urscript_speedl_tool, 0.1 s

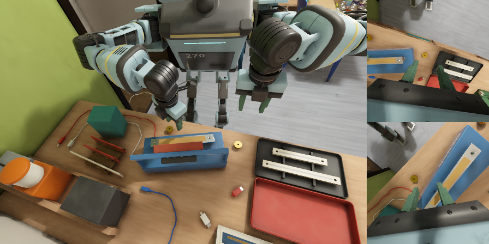R -90 503 340, 0 100 0, 70 0 -72, 46. L 158 422 323, 0 100 0, 97 0 -23, 48. Camera 624, -9 82 56, 99 11 0

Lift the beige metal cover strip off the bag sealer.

speedl(in_tool([0.004, 0.045, 0.001, 0.04, 0.00, 0.68]), a=5) # right
rq_move(149) # right
speedl(in_tool([0.000, 0.000, 0.000, 0.00, 0.00, 0.00]), a=5) # left
rq_move(144) # left
